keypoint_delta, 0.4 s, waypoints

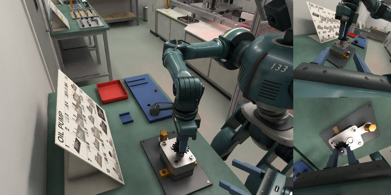R 100 490 439, 0 100 0, -9 0 100, 27. L 222 494 333, -75 13 65, 66 1 75, 75. Base. Camera 631, -1 57 82, 100 2 0

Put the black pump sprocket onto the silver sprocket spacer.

R499511500500500509502500491 L500500500 B500500500
